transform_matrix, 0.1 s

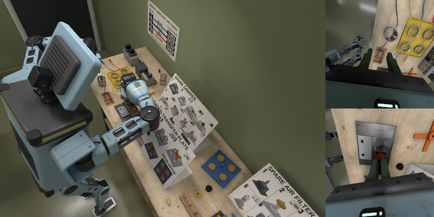R 454 14 97, 0 0 -100, 99 12 0, 9. L 401 325 172, 1 0 -100, 98 -21 1, 41. Base. Camera -39 -719 1170, 45 42 -79, 73 -68 6
right matrix: -0.117 0.993 0.002 0.454 0.993 0.117 0.002 0.014 0.002 0.002 -1.000 0.097; gripper: 0.009
left matrix: 0.212 0.977 0.007 0.401 0.977 -0.212 -0.005 0.325 -0.003 0.008 -1.000 0.172; gripper: 0.041
base: 0.000 0.000 0.000

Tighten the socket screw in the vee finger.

right matrix: -0.116 0.993 0.002 0.454 0.993 0.116 0.003 0.014 0.002 0.003 -1.000 0.097; gripper: 0.000
left matrix: 0.212 0.977 0.007 0.401 0.977 -0.212 -0.007 0.325 -0.006 0.008 -1.000 0.172
